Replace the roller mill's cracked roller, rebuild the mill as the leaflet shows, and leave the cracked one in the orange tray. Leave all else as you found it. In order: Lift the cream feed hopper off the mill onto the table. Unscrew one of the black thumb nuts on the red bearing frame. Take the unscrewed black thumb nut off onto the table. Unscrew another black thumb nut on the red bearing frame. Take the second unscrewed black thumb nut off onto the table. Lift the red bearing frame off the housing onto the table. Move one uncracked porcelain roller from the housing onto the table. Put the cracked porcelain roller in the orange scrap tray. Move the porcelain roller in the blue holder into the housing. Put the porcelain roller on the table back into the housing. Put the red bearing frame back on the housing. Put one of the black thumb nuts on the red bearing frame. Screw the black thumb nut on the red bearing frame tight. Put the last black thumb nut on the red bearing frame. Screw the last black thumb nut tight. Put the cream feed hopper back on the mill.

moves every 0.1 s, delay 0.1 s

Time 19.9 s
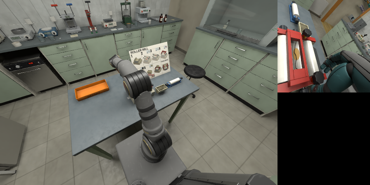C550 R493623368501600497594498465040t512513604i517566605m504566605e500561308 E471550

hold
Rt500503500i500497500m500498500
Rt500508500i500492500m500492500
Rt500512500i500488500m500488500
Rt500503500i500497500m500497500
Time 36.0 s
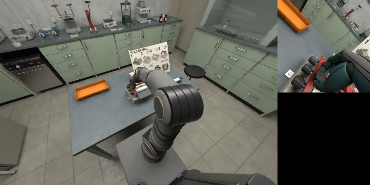C550 R489623370501600502450499586020t514524604i518557605m503556605e523548278 E471550

R499500501501451501500
R499500502500449501500
R499500502500446501500e470510541
R499499501500442501500
R498499501500437501500
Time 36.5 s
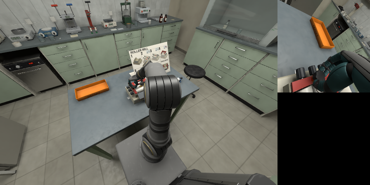C550 R489623369499600503406498534020t514524604i518557605m503555605e516549288 E471550

R499500500499432500500
R499500500499428500500
R499500500499427500500
R499500500498427500500t499511497i499494498e482534542
R499500500498439500500t499505499i500497499m500499499
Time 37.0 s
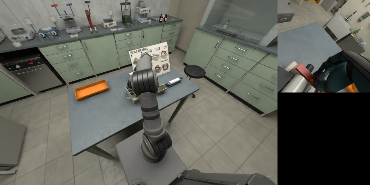C550 R489623367497600502419499442020t515523604i518557605m503555605e507559308 E471550

R499500500498456500500t500499500i501500500m500501500
R499500500499490500500i500501500e503504506
R500501500499526499500t499498500i500502500m500502500
R501500500499554499500t499498500i500503500m500503500
R501500499499567500500t499496500i500504500m500505500
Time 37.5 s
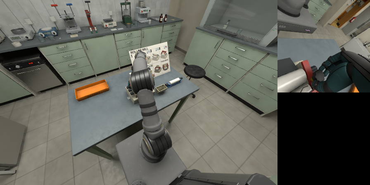C550 R490623366497600500437498422024t515521604i518559605m503556605e505565315 E471550

R500499499500571500500t499493500i500506500m500508500
R500499500500571500500t499495500i499504500
R500499500500568501500
R500499500500564501500
R501499500500559501500t499499500
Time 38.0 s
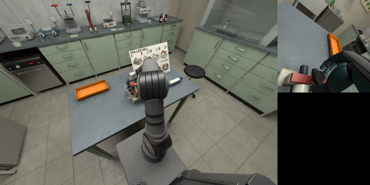C550 R488623368498600502400498509037t514515604i518564605m503565605e512553298 E471550

R501499500500555500500
R501500500500552500500
R501500501500550500500
R500499501501547500500
R499498502501544500500
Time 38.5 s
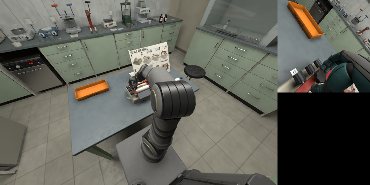C550 R489624370501600502435499576038t513514604i518564605m503565605e521548281 E471550

R499498502502542500500
R499499502501542500500
R499499502501543500500
R500499502501547500500
R500499503502553500500
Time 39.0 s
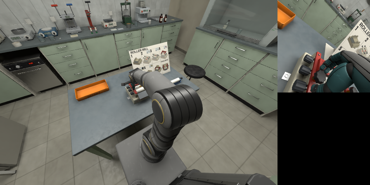C550 R490624370502600501489499599038t513514604i518564605m503565605e522548276 E471550

R501498503502561499500
R501498503502567499500
R501499502501571499500
R500500501501573499500
R500501500500574499500
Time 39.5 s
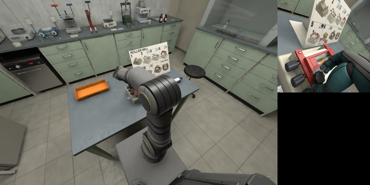C550 R492623371503600500570498571038t513514604i518564605m503565605e514549285 E471550

R500501499500574499500e464525546
R500500499499574499500
R499500499499571500500t500502500i500498500m500498500
R499500500499557500500t500508500i500492500m500492500
R500500500499540500500t500509500i500491500m500491500
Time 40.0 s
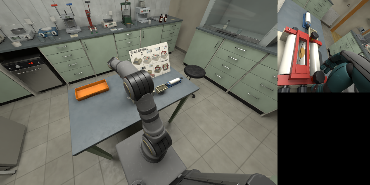C550 R493623368502600498597498476036t513515604i518563605m503564605e501558304 E471550

R500500500499522500500t500504500i500497500m500499500
Rt501508498i500495498m500499499
R500500500500503500500t501507498
Rt500503499i500497499m500499500
Rt500503500i500497500m500499500
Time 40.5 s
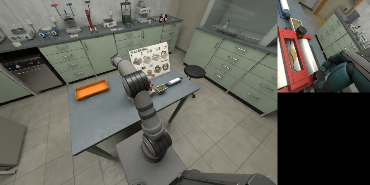C550 R493623368501600497587498451023t513523604i518558605m503558604e499563310 E471550

Ri500496500
hold
R500500500500497500500t500506499i500495499m500498500
R500500500500479500500
R500500500500457500500t500507499i499494499
R500500500500439500500m500498500
R500500501500430500500t500509498i499493499
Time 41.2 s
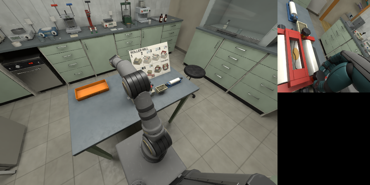C550 R493623368501600497595498469022t513523604i518557605m503557605e499561307 E471550

R500500501500427500500t500510497i500492498
R500500500500427500500t501512497i500492498m500498499
R500500500500427500500t501513496i500491497m501497499
R500500500500428500500
R500500500500430500500
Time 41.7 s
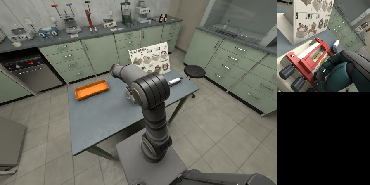C550 R492623371503600499577498564020t513523604i518556605m503556605e511550289 E471550

R500500500501434500500
R500500500501440501500
R500500501501447501500
R500500501501453501500
R500500502501457500500
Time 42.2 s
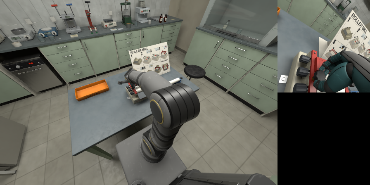C550 R490623370502600501497499600020t513524604i518557605m504557605e521548277 E471550

R500500502500458500500
R500500502500457500500
R500500502500455501500
R499500502500453502500
R499500502500451502500
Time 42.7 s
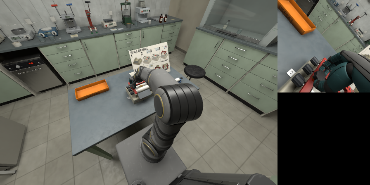C550 R489623370502600503440499580020t513524604i518557605m504557605e523548279 E471550

R499500502500448502500
R499499502500445501500
R498500502500440501500
R498500501500435501500
R498500501499431501500
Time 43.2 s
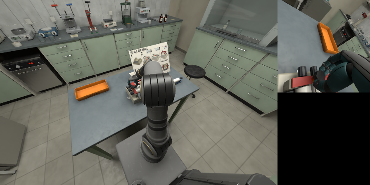C550 R489623368499600503402499518020t514524604i518557605m504556605e512551293 E471550

R498500501498429501500e479533552
R498500500498427501500
R498500500498431500500t500508498i500494499m500498499
R498500500498445500500t500502500i500498500m500499500
Rt500499500i500501500m500501500
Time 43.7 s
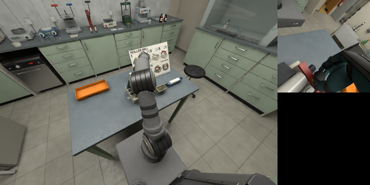C550 R490623366497600501431499428020t514523604i518557605m504556605e505563312 E471550

R499500500499505500500i500502500m500502500
R499500500499538500500t499499500i500502500m500503500
R500499500500561500500t499498500i500503500m500503500
R500499500500570501500t499494500i500506500m500506500
R500499500500572501500t499493500i500505500m500506500
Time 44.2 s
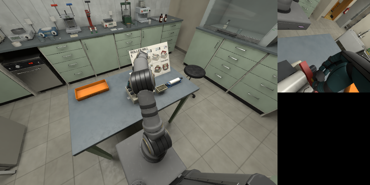C550 R489623367498600500425498434026t514520604i518559605m504559605e506562312 E471550

R500499500500571501500
R501499500500567501500t500498500
R501499500500562501500
R501499501500557501500
R501500501500553500500
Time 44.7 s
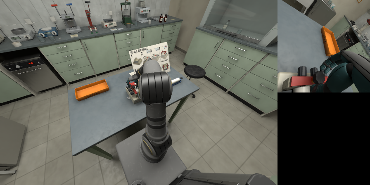C550 R488623369499600503403498525038t513514604i518564605m504564605e514551292 E471550

R501500501500551500500
R500500501500549500500
R499499501501546500500
R498498501501543500500
R498498502502542500500
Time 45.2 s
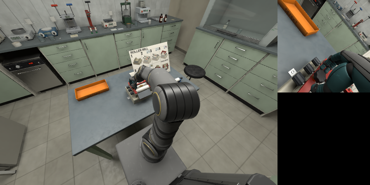C550 R489624370501600501444499583037t513514604i518564605m504565605e522548279 E471550

R499498502501542500500
R500499502501544500500
R500499502501549500500
R501499503502556500500
R501498503502564499500
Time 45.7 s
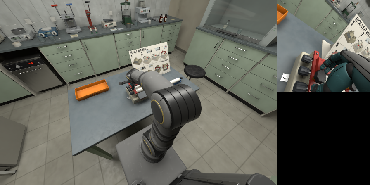C550 R490624370502600500502500600037t513514604i518564605m504565605e521548277 E471550

R501499503502569499500
R500499502501572499500
R500500501501573499500
R500500500500574499500
R500501499499574499500
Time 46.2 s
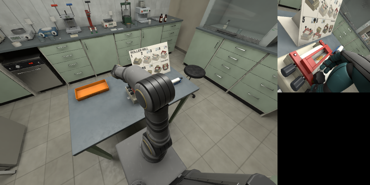C550 R493623371502600500582498557037t513514604i518564605m504565605e510551291 E471550

R500501499499574500500
R499501500499566500500t500505500i500496500m500496500
R500500500499550500500t500510500i500490500m500491500
R500500500499532500500t500502500i499499500m500500501
Rt500506499i499497499m500499500
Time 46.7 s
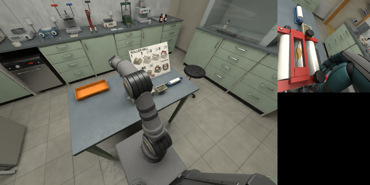C550 R493623368501600497594498465030t513518604i518560605m504561605e500561308 E471550

R500500500500507500500t500509498i499495498m500499499
Rt501514497i500490498m500494499
Rm500495499
hold
R500500500500498500500t501511497i499491498m500497499
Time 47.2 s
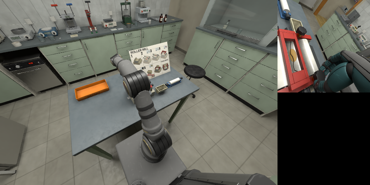C550 R493623368501600497587498451021t513524604i518557605m504557605e499563310 E471550

R500500500500481500500
R500500500500459500500t501512497
R500500500500440500500
R501499500500431500500
R501499500500428499500
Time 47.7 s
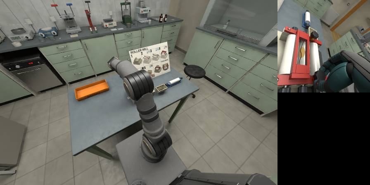C550 R493623369502600498600498494021t513524604i517557605m503557604e501559304 E471550

R501499500500427499500
R501499500500427500500
R501499500500427500500
R501499501500430500500
R500500501501433500500
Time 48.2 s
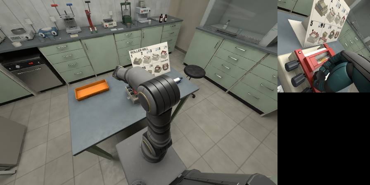C550 R492623371503600500556498583021t513523604i517557605m504557604e513549286 E471550

R500500501500440501500
R501500501501447501500
R501499501501453501500
R501499502501456500500
R501500502501456500500
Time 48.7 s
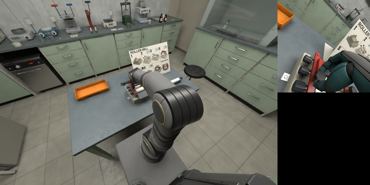C550 R490623370501600502479499598020t513524604i517557605m503557604e522548276 E471550

R500500502500455500500
R500500502501453500500
R499499502501451501500
R499499502501449501500
R499499502501447501500
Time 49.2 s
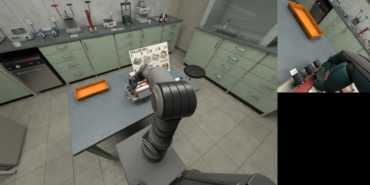C550 R489623370501600502425499566020t514524604i517557605m504557604e521548281 E471550

R499499502500444501500e468513544
R499500502500439501500
R499500502499434501500
R499500501499430501500t498512496m500499500
R499500500499428500500
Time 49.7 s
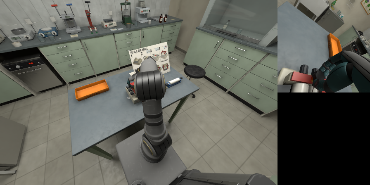C550 R489623368498600503401498489020t515523604i517557605m504556604e509553298 E471550

R499500500499427500500
R499500500499432500500t498508498i500494499
R499500500498447500500t500502500i500499500
R499500500498471500500t501499500i500501500m500501500
R500500500499509499500t500499500i500501500m500502500
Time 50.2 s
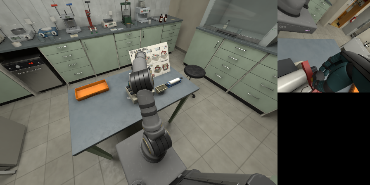C550 R490623366496600500448498415022t515522604i517557605m504556605e504565315 E471550

R500500499499541499500t499498500i500502500m500503500
R501500499500562500500t499498500i500503500m500503500
R501499500499570500500t499493500i500506500m500506500
R501499500500571500500t499493500
R500499500500570501500t499495500
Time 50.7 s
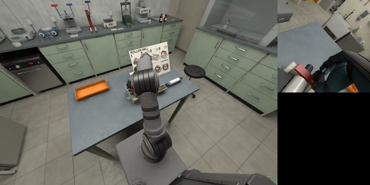C550 R489623367497600501408498462032t514517605i517562605m504561605e507559308 E471550

R500499500500566501500t499498500m500502501
R500499500500562501500
R501499500500557500500
R501500500500553500500
R501500500500550500500
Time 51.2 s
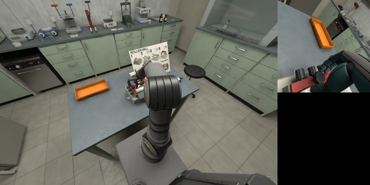C550 R488623369500600502413498549038t513514605i517565605m504565606e516549288 E471550

R500499501501549500500
R500498502501546500500
R499497502502544500500
R498498502501543500500
R498499502501543500500
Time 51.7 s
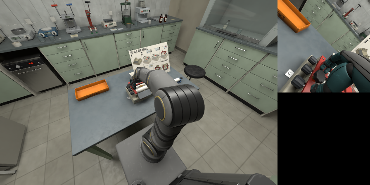C550 R490623370502600502461499592038t513514605i517565605m504565606e523548277 E471550

R499500502501546500500
R500499502501551500500
R501499503502558500500
R501498503502565499500
R501499503502569499500
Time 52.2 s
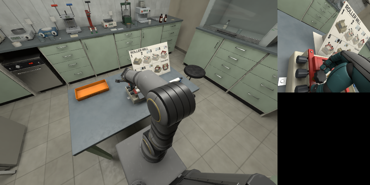C550 R491623371502600500530499595038t513514605i517565605m504565606e519548279 E471550

R501499502501572499500
R501500501501573499500
R500500500500574499500
R500500499499574499500
R500500499499573499500
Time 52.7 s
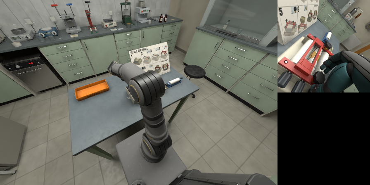C550 R493623370502600499597498525038t513514605i517565605m504565606e507553295 E471550

R500501500499564500500t500506500i500494500m500494500
R500500500499547500500t500512500i500489500m500489500
R500500500499529500500t500504500i500498500m500498500
Rt500508499i500495499m500497499
Rt500510497i500493498m500498498
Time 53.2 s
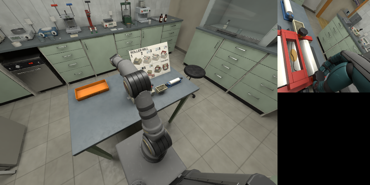C550 R493623368501600497589498454025t513521605i517559606m503558606e500562309 E471550

Rm500496499
hold
hold
R501500500500478500500
R501500501500456500500t501509498m500498499
R501499500501439500500i500493498
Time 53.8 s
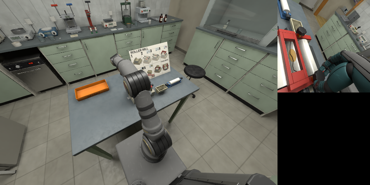C550 R493623368501600496590497455021t513523604i518558605m503556605e500563310 E471550

R501499501501433500500t501510498m500498499
R500499501500431500500t501511497i500493498
R500499501500431500500t502513497i499492499m500497500
R500499500500431500500
R501500500500432500500i500492498
